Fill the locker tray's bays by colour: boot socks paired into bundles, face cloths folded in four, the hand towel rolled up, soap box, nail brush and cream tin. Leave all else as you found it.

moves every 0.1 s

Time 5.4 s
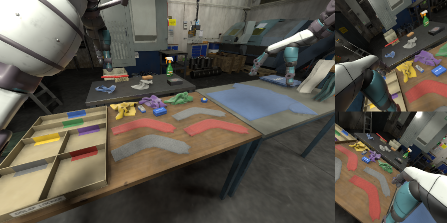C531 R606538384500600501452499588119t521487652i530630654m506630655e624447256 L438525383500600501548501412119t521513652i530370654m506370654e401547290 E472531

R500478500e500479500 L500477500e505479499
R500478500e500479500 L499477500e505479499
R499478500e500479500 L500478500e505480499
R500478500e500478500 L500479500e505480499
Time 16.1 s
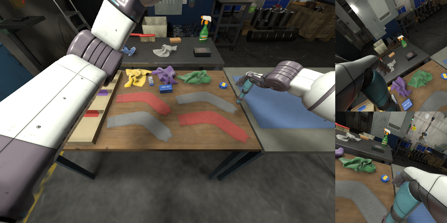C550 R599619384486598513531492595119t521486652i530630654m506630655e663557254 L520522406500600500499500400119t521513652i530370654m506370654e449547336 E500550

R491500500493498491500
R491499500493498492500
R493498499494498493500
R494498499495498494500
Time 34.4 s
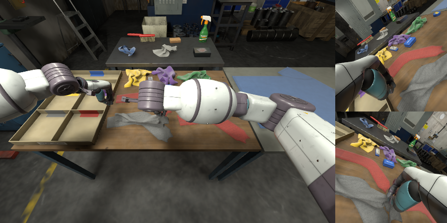C550 R490622347500600499528501596000t522557649i531566652m506567652e596584317 L422621365500600500472500404000t519444650i529437653m506436652e334548259 E500550

hold
hold
hold
hold
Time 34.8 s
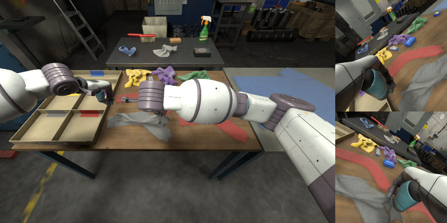C550 R490622347500600499528501596000t522557649i531566652m506567652e597584317 L422621366501600500472500404000t519444650i529437653m506436652e334548259 E500550

hold
hold
hold
hold
hold
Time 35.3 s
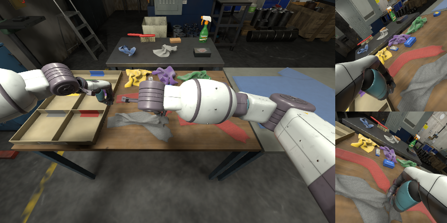C550 R490622347500600499528501596000t522557649i531566652m506567652e597584317 L422621366501600500472500404000t519444650i529437653m506436652e334548259 E500550

hold
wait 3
R500503499e501497501 L503506499500498500500t505483493i500512495m500503498
R500506498e502494501 L507512499500497500500t504493498i500505498m500499500
R501510496e503497500 L512520499500495500500t503508502i501493501m500493502
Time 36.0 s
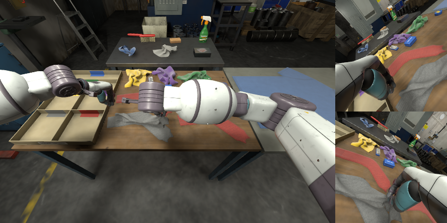C550 R490623347500600499528501596000t522557649i531566652m506567652e597583317 L424623365501600500475500403000t519444650i530437653m506435652e335549260 E500550

R502512496 L514523500500493500500t502510503i500494502m500495502
R503515494 L513526500500492500500t502512503i500492502m500493502
R503512495 L510524500500492501500t501506502i500497501m500498501
R503512494 L506523500500492501500t500506500i500495500m500495500
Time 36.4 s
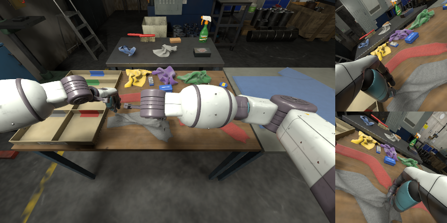C550 R491628345500600499528501596000t522557649i531566652m506567652e598585315 L428633365501600499485499401006t521455654i530429655m506428655e337554265 E500550

R502511494 L503522500501494500500t500507500i500493500m500493500
R502510494 L501520500501496500500t500510500i500490500m500490500
R502509495 L500519500t500511500i500489500m500490500
R502508496 L500517500t500511500i500489500m500489500
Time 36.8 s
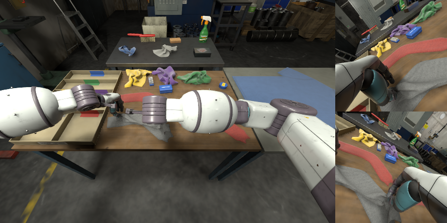C550 R492632343500600499528501596000t522557649i531566652m506567652e600587314 L429641365500600500491500400026t521465654i530419655m506418655e339559267 E500550

R502508496 L501516500t500509500i500491500m500491500e502503503
R501506497 L501512500
R501505497 L500509500
hold
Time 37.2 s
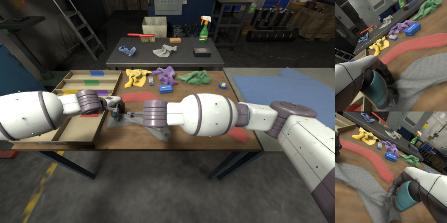C550 R493635341500600499528501596000t522557649i531566652m506567652e600589313 L429646365500600500491500400044t521474653i530410655m506410655e340560268 E500550

hold
L500501500
Lt500501500
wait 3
L499499499t500498500i500503500m500502500
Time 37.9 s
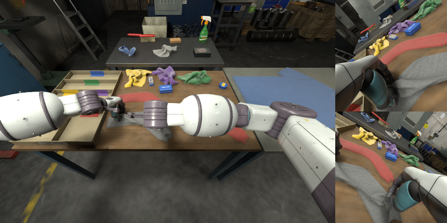C550 R493635341500600499528501596000t522557649i531566652m506567652e600589313 L429647365500600500491500400044t521474653i530410655m506409655e340560269 E500550

L499498499t500495500i500506500m500505500
Lt500495500i500506500m500505500
L500499500t500495500i500506500m500505500
Lt500499500i500501500m500501500
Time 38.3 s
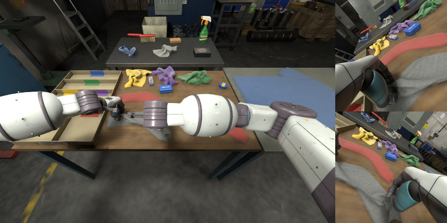C550 R493635341500600499528501596000t522557649i531566652m506567652e600589313 L429646365500600500491500400032t521468653i530417655m506415655e340560268 E500550

Lt501490498i500507498m500504499
Lt502481495i500513496m500507498
Lt502476493i500516495m500509497
Lt502480493i500513496m500508497
